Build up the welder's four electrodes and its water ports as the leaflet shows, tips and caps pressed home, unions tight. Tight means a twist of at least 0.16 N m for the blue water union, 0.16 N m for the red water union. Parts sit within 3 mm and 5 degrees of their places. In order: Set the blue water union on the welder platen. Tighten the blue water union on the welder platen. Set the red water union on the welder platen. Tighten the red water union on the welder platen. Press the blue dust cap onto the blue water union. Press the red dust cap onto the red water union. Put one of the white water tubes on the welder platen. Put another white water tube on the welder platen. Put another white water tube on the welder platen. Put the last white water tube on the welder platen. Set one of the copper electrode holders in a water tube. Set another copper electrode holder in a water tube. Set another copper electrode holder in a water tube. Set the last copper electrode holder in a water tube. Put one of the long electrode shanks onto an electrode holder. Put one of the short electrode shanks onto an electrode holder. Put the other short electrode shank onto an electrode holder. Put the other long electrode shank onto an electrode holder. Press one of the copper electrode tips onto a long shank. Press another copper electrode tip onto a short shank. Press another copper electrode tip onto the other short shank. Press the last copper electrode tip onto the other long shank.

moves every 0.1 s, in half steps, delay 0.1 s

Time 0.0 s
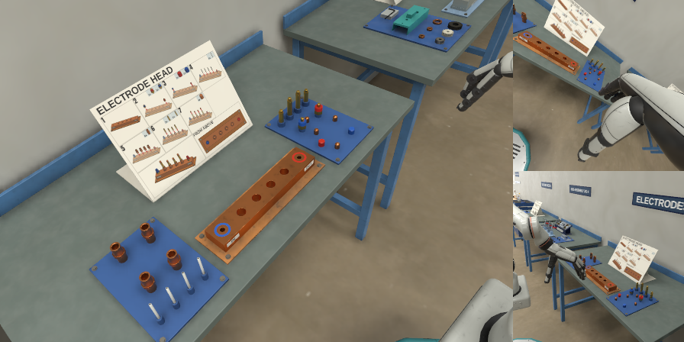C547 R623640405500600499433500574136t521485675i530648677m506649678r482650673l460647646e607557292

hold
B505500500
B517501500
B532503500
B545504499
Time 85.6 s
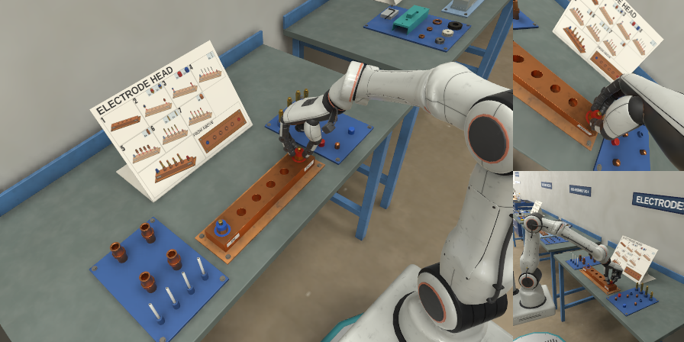C547 R522695444500600499420500560015t521549676i534585677m509586677r486559581l469559573e581587342

R498496499503542499500
R498496499503536499500
R498496499501532498500
R500496500500532500500
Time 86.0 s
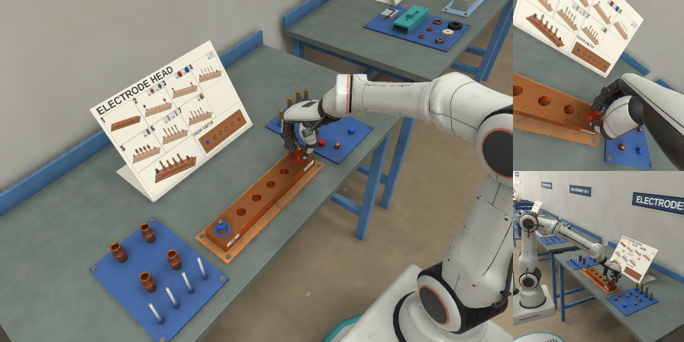C547 R522695444500600499442500581015t521549676i534585677m509586677r486560580l469560572e583587335

R500496500500532500500
R498496499501532498500
R498496499501534498500
R498496499501536498500
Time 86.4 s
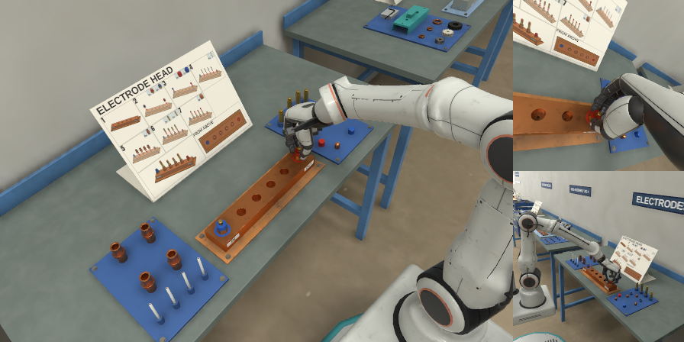C547 R521695444500600499463500593015t521549676i534585677m509586677r486560580l469560572e583586333

R498496499500536500500
R498496499500538500500
R500496500501538498500
R498496499499542497500
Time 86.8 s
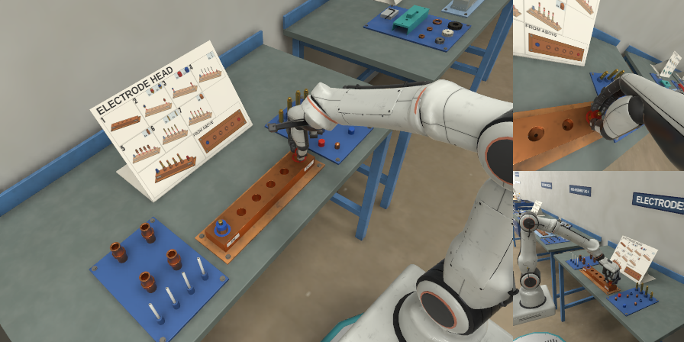C547 R521695444499600500491500600015t521549676i534585677m509586677r486560580l469560572e582586334

R498496499498560499500t505529489r499501499
R500498500498580499500
R500498500498592499500
R499498502498598499500
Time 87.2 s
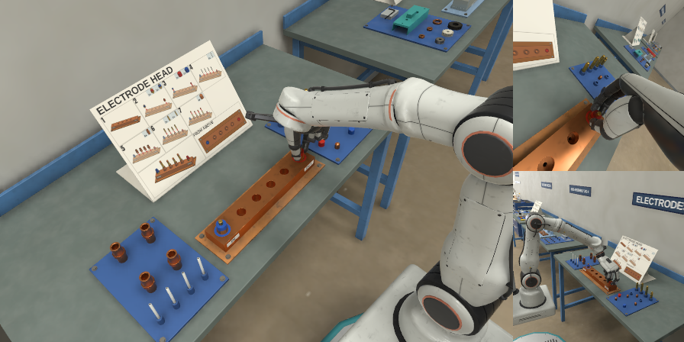C547 R521695444499600500541500591015t522549676i534585677m509586677r485561579l469560572e577587339

R499498502497600498500
R500498500497604498500
R502498501497606498500
R502498501496604500500
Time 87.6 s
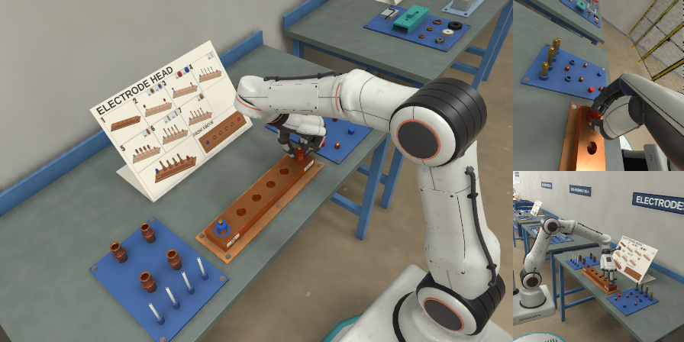C547 R521694445499600502593500537015t522549676i534585677m509586677r485561579l469560572e561594354

R502498501496606500500
R504498500497606501500t504528490
R504498500496604502500
R504500500496606502500
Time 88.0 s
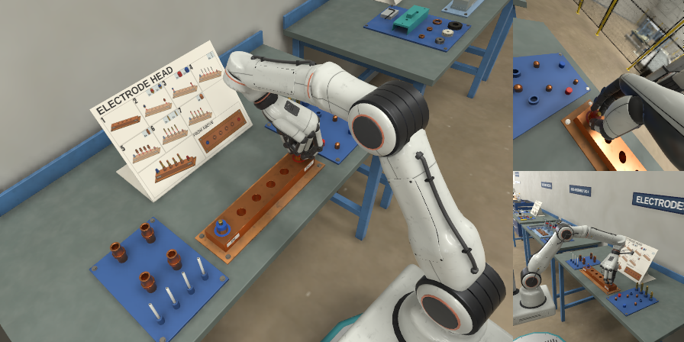C547 R521694445501600502592500460015t522548676i534585677m509585677r485561579l469560572e551606371

R503500499498604503500t504528489i497487495m499487494
R503500499498602503500
R503498499498598503500t504527490m499488494
R504498498498592503500t504528489m499487494
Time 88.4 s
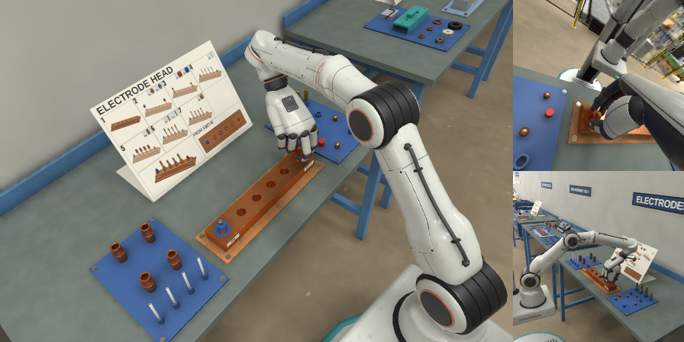C547 R521695446502600501538500407015t522548676i534585677m509585677r485561579l469560572e553614384

R504498498499582506500t504530489i497486495m499486494
R501498498499550506500
R501498498500516504500
hold
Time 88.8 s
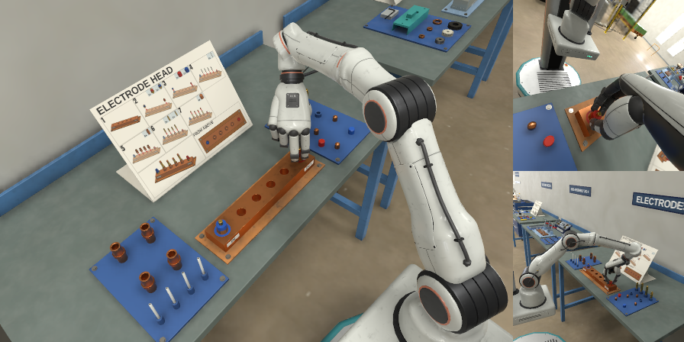C547 R521695446501600500490500400015t522548676i533585677m508585677r485561579l469560572e560613386

hold
hold
Rt502515495i499492498m500493497
R499498497500496500500t499500500i500499500m500499500
Rt500499500i500501500m500501500
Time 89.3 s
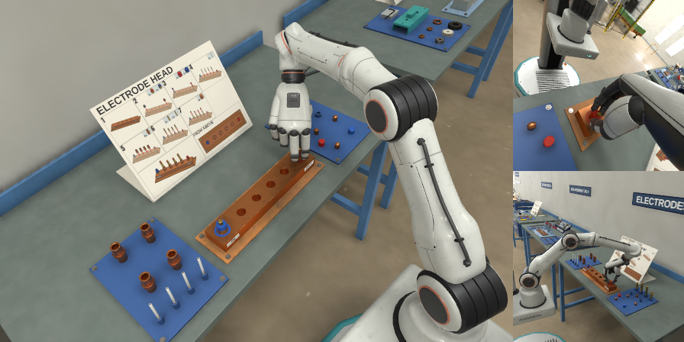C547 R521695446500600500491500400016t522548676i534585677m509585677r485561579l469560572e560613386

R501498498500492500500t500499500i500502500m500502500
R501498498502462501500t500499500i500502500m500503500
R499500497500432500500t500498500i500503500m500503500
R499500497501414498500t500497500m500503500
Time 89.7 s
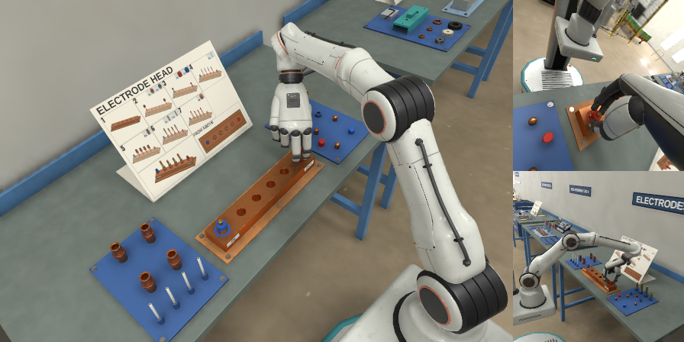C547 R521694446499600500505500400021t522546676i534587678m509588677r485561579l469560572e559613386

R499500497501402498500m500501500
R498498496500394496500t500498500m500501500r500499502l500499502
R499498497500396496500i500501500m500501500r501497509l500497508
R500498496502394497500r501499507l500498506
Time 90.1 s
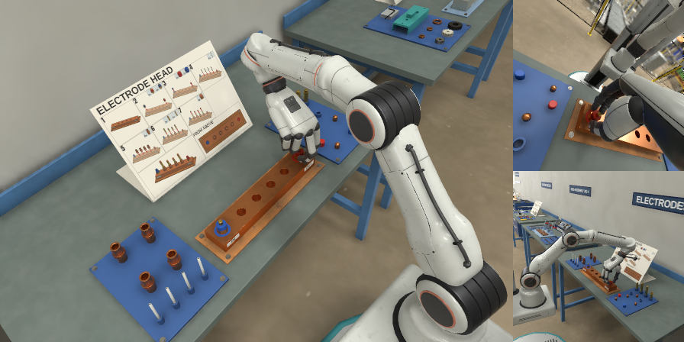C547 R521694445498600500569501427026t522543676i534590678m509590677r485561579l469560572e551612381

R500498496502392497500i500502500r501499504l501498508
R500496496502396497500t499499500r500497505l501499505
R499496497503394499500r500497505l502498504
R502494497503392499500l501500502
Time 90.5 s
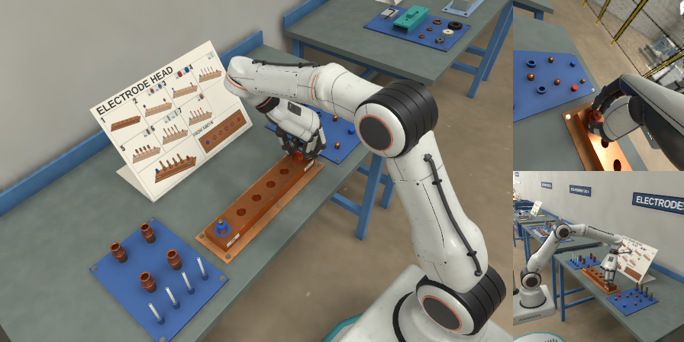C547 R521695445500600499600500498028t522542676i534591678m509591678r487558587l469556581e553601366

R502496497503394499500r499500503l501500502
R500496496504398500500r499501502
R500496496504400500500
R503496495503406502500r500501501
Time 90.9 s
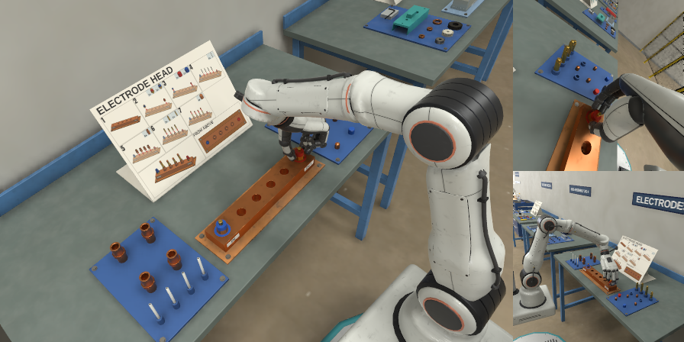C547 R521695445500600499571501571029t521542676i534592678m509591678r486556593l470556584e567591349

R504496498503414502500
R504496498503420502500
R502496497502434504500
R503496499502452504500
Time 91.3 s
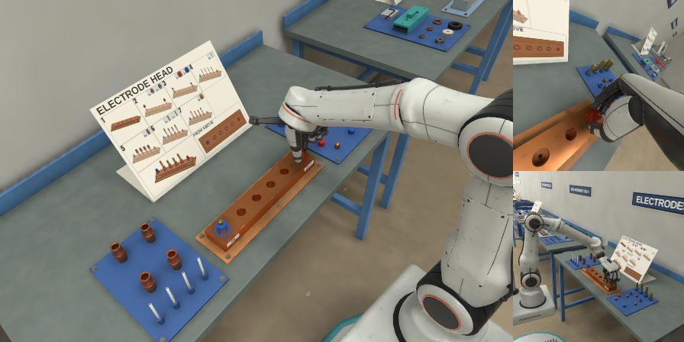C547 R521695444501600499512501599029t521542676i534592678m509591678r486557593l470556585e579587337

R503496499502462501500
R503496499502466501500
R502496501501466503500
R503498499501464503500
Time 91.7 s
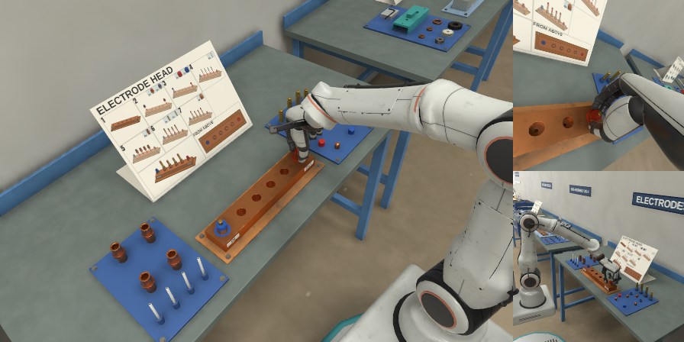C547 R521695444501600500479501598029t521542676i534592678m509591678r486557593l470556585e582586333

R503498499501466503500
R503498502501468503500
R503498502499468502500
R502500501500466500500
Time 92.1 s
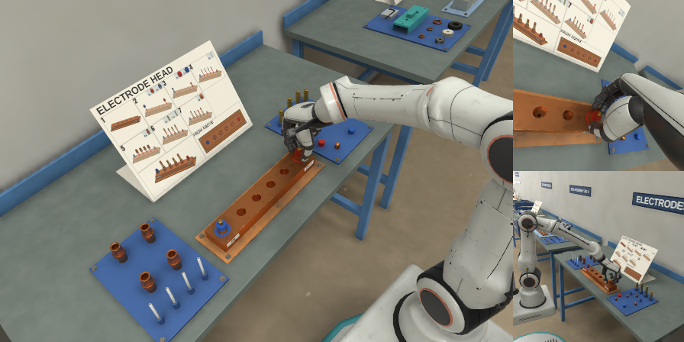C547 R521694444501600500454500589029t521542676i534592678m509591678r486557593l470556585e583586333

R502500501501468503500
R502498501501468503500
R503498499499466502500
R503500499499460502500
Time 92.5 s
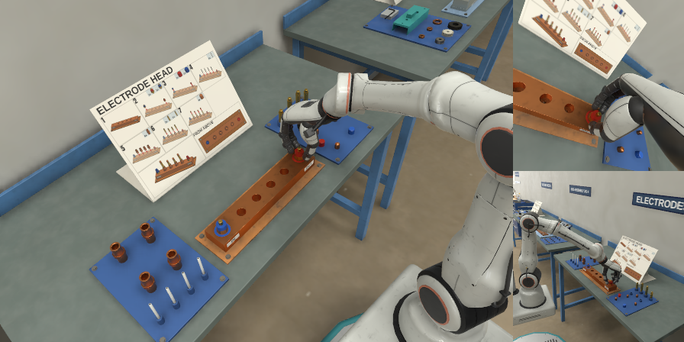C547 R521694444501600500433500574029t521542676i534592678m509591678r486557593l470556585e583587336

R502500501499452502500
R502498501499450502500
R502498501499448502500
R502500501498434499500
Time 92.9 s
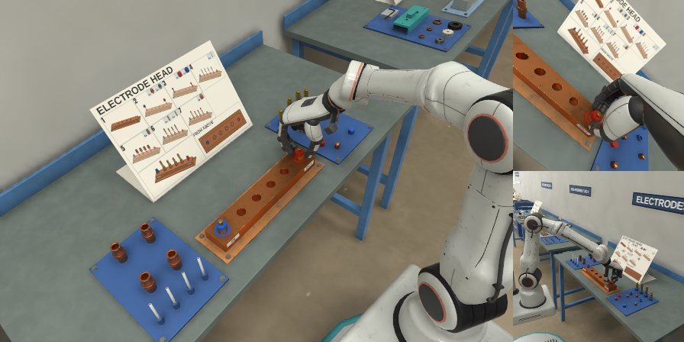C547 R522694444500600501412500547029t521542676i534592678m509591678r486557593l470556585e581588343

R502500501498422499500
R502502501497412501500
R502500501496402500500
R502502501497396498500
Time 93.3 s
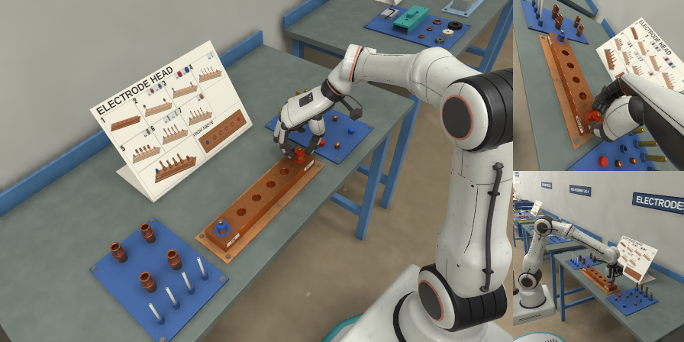C547 R522694445500600502400500492029t521542676i534592678m509591678r486557593l470556585e578592358

R502502501497398498500
R502502501495422497500
R500500500495464497500
R501500498
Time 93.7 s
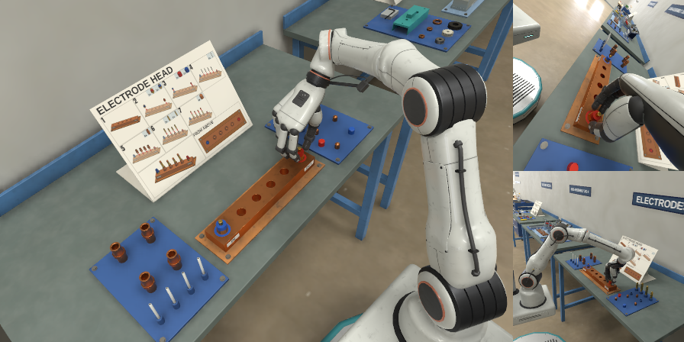C547 R522694445499600502429500429029t521542676i534592678m509591678r486557593l470556585e571602376

hold
R501500498498500499500
hold
hold
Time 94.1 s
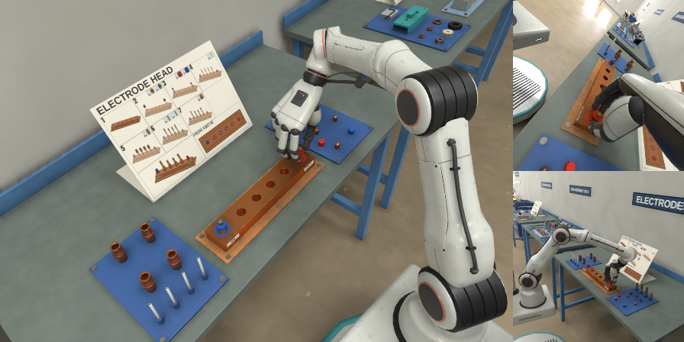C547 R522694445499600500432500427029t521542676i534592678m509591678r486557593l470556585e570603378

hold
R501498498500502500500t500504500i500496500m500496500
hold
R501498498500504500500i500496500m500496500
Rt500503500i500496500m500496500
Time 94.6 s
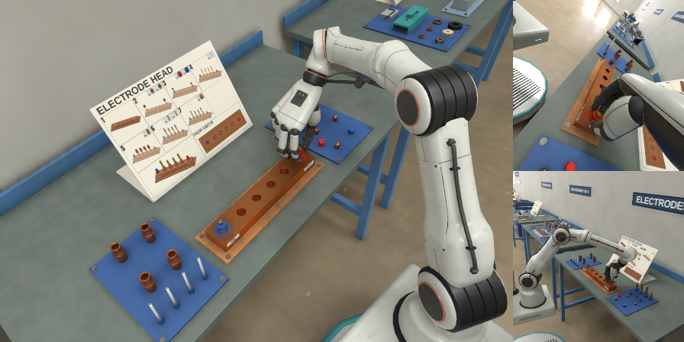C547 R521694445500600500431500427022t521545676i534588678m509588678r486557593l470556585e570603378

R501498498500502500500t500503500i500496500m500496500
R501498498500504500500t500499500i500501500m501500500
Rt501510497i499497498m500496498r500500498l500500498
R501498498500510500500t502521493i498491496m500491495r500500496l500500496
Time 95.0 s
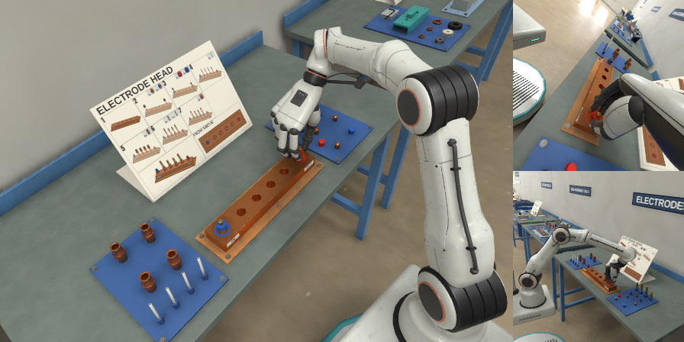C547 R521694445500600500429500429020t521545676i534587678m509587678r486557593l470556585e571603378

R501498498500544500500t503529490i497486496m499486494r500500496l501500496
R502496497502580501500i498487496r500500496l501501496
R502496497502598501500t503529490i498486496m499486494r500500496l501501496
R502496497502600501500t504530488i498486495m499485493r500501496
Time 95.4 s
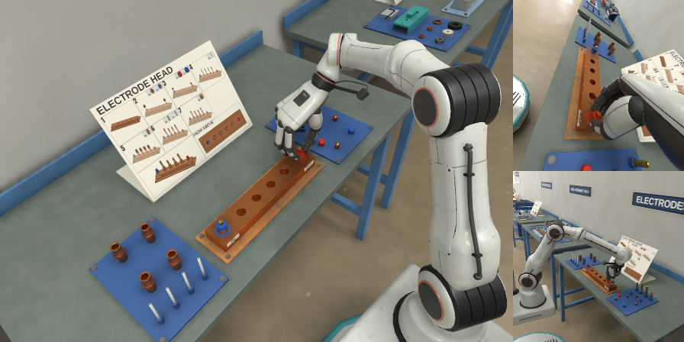C547 R522695445501600499407500463016t521548676i534585677m509586677r486557588l470557580e574598371

R502496497503594502500r500501496l500501497
R502496497504588500500r500501496l500501497
R502496497504576500500r500501496l500501497
R499496497504564500500
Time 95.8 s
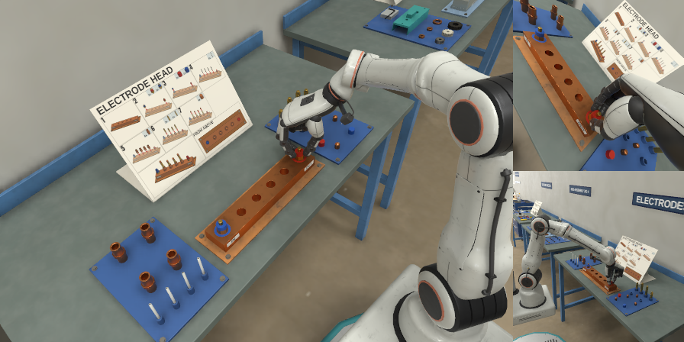C547 R522695445500600498405501531015t521549675i534585677m508586677r486558583l470558576e580590352

R501496498503556499500r499501498l500501497
R501496498503552499500r499502498
R501496498503544499500
R501496498501536498500
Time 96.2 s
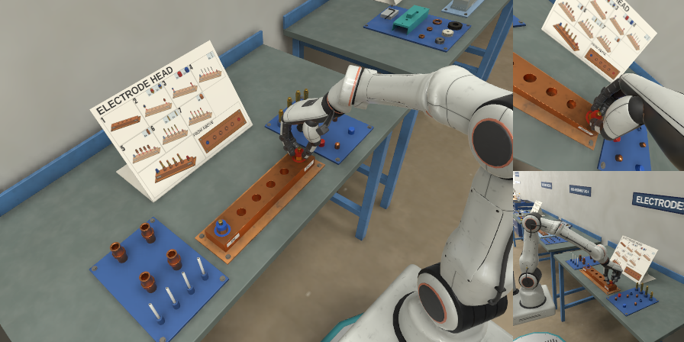C547 R522695444499600499426500567015t522549675i534585677m508586677r486559580l469559572e582587339

R500496500501534498500t503529489r500502499
R501496498501532498500
R501496498501532498500
R500496500501532498500
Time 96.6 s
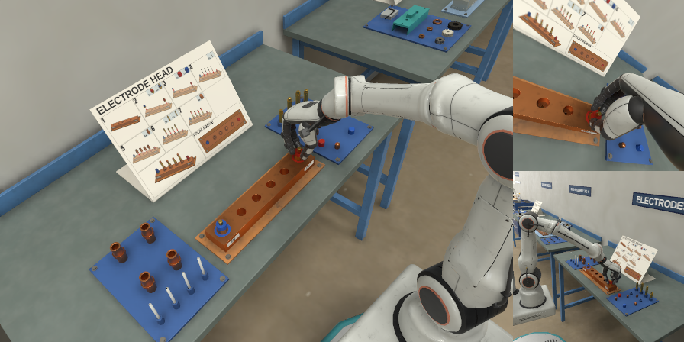C547 R522695444499600500445500584015t522549675i534585677m508586677r486561579l469559572e583587335

R500496500498532499500
R500496500498534499500
R500496500500534500500
R501496498500534500500
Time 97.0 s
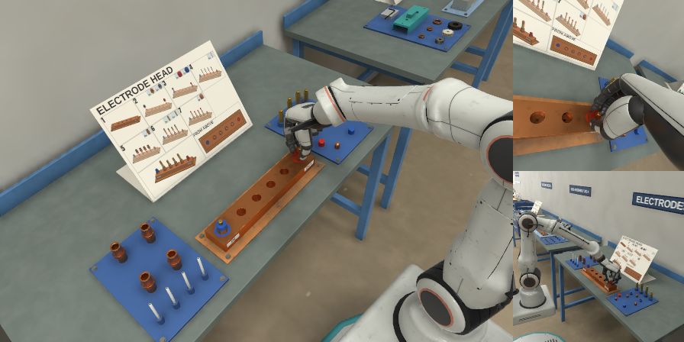C547 R521695444500600500468500595015t522549675i534585677m508586677r486561579l469559572e583586333

R500496500498534499500
R498496499498536499500
R499496497498546499500
R500496500498560499500
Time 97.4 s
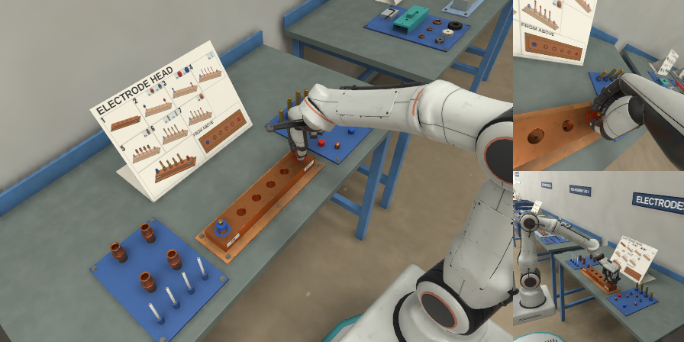C547 R521695444499600500495500600015t521549675i534585677m508586677r486561579l469559572e582587334

R500498500498568499500
R500498500498578499500
R500498500498590499500
R500498500496596500500
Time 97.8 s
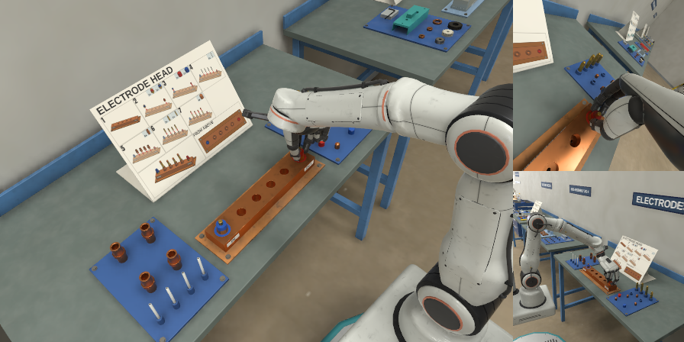C547 R521695445499600501548499588015t520548675i534584677m508586678r486561579l469559572e575588340

R502498501496598500500
R503498499496602500500
R503498499496604500500t510527490i497490496
R504498498494602501500
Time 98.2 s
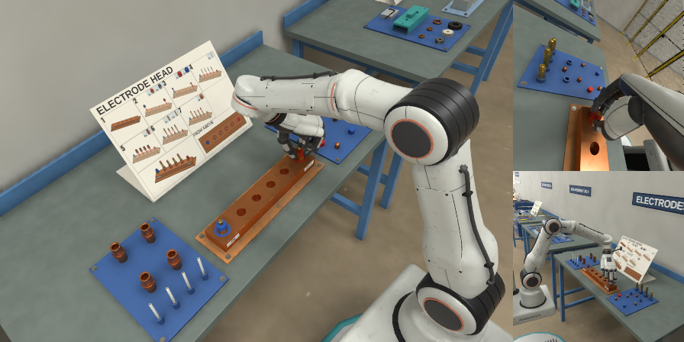C547 R521695445500600502595499533013t513550675i534582677m508586677r486561579l469559572e560594355

R504498498494604501500t515525491i497492497
R504498498496602502500
R502500501495598504500t518525492i497489496m500487494
R501498503495568504500t520524492m500490495
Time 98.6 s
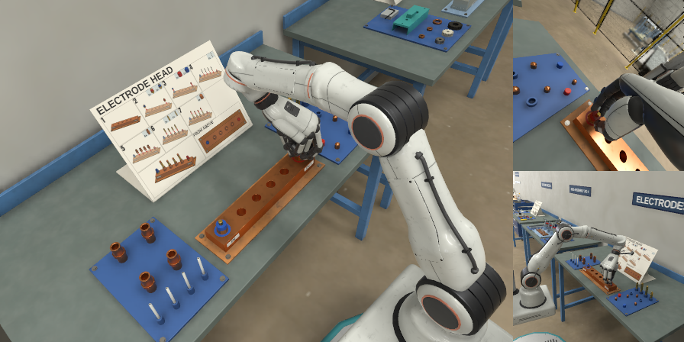C547 R521695445501600502591500458011t511551674i534585677m508581675r486561579l469559572e551606372

Rt520522493i497486495m500494497
R504498505498506503500t521520493
Rt522519494
Rt523519494
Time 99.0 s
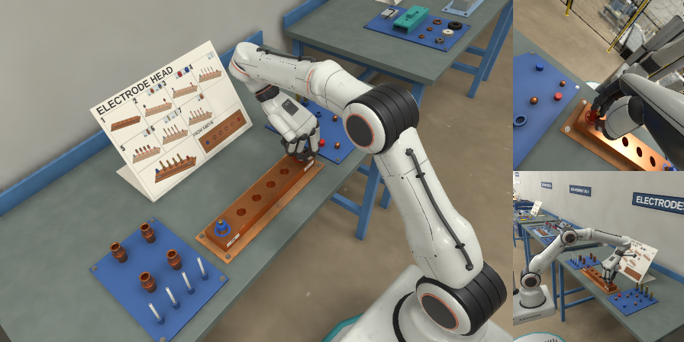C547 R521695445501600500580499440009t511553674i534585677m508581675r486561579l469559572e550611378

Rm500494498
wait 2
Rt514511497i498491497m500497498
R504498505501504503500t502502500i500498500m500499500
R504498505501506503500t500499500i500501500m500501500
Rt500498500i500501500m500501500
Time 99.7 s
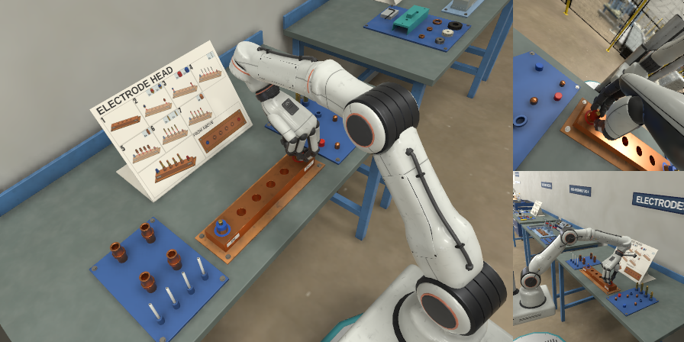C547 R520694445500600500579500439012t511551674i535586678m509582676r486561579l469559572e550611378

R505500503499504502500i499502499m500501499
Rt501498500i500502500m500502500
R504500500499504502500t504492501i499506500m500507500r500498503l501498503
R504500500499496502500t509490502m501509501r500499505l500498505
